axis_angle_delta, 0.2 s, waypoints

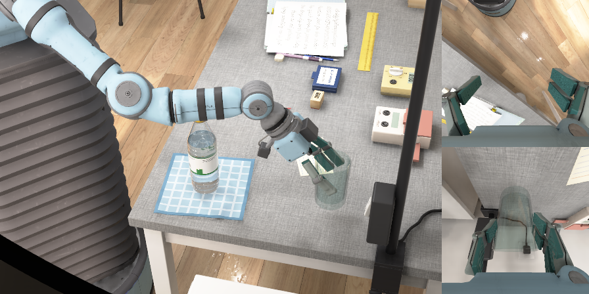R 466 -665 114, 49 -42 -77, 65 76 0, 67. L 552 211 176, 0 0 -100, 0 100 0, 120. Camera -181 -1460 1081, 34 67 -66, 87 -49 -5

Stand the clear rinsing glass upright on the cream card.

right position: 3.4 2.4 1.4; rotation: 0.00 0.00 -1.00 3.0; gripper: 5.1
left position: 0.0 0.1 0.0; rotation: -0.99 -0.09 0.12 0.1
